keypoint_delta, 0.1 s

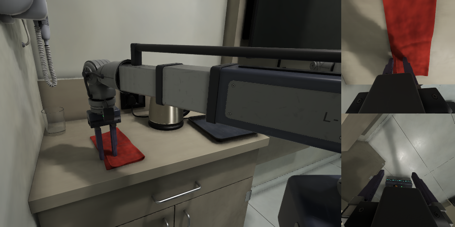R 631 312 843, 0 100 0, 95 0 -32, 80. L -176 312 508, 1 100 1, 84 -2 54, 26. Camera 328, 1 34 94, 100 -3 0

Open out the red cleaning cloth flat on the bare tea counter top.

R501498500 L501498500503501503495501498
